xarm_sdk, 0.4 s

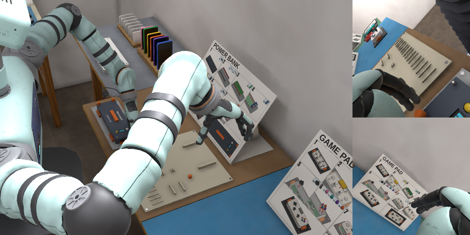R 478 -222 489, 0 0 -100, 100 0 0, 81, tips 13 -10 103, 18 89 104, 3 89 105. L 358 353 43, 0 0 -100, -21 98 0, 24, tips 12 -21 104, 20 -58 105, 5 -58 105. Base. Camera 217 -818 1064, 20 75 -63, 97 -24 2
right.set_servo_cartesian([477.8, -221.9, 488.8, 179.9, -0.1, 90.0])
right.set_gripper_position(850)
right.move_thumb(12.6, -10.3, 103.3)
right.move_index(17.8, 89.0, 104.3)
right.move_middle(3.4, 89.5, 105.3)
left.set_servo_cartesian([358.5, 353.2, 42.7, -179.9, 0.0, -167.9])
left.set_gripper_position(253)
left.move_thumb(12.4, -21.3, 104.0)
left.move_index(19.9, -57.7, 105.2)
left.move_middle(5.2, -58.1, 105.5)
base.move(0.0, 0.0, 0.0)

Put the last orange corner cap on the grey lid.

right.set_servo_cartesian([477.7, -221.8, 488.8, 179.9, -0.1, 90.0])
left.set_servo_cartesian([399.7, 290.4, 64.2, -179.9, 0.0, -167.9])
left.set_gripper_position(254)
left.move_thumb(12.6, -21.6, 104.0)
left.move_index(19.9, -57.8, 105.1)
left.move_middle(5.1, -57.7, 105.4)
base.move(-0.1, 0.0, 0.0)
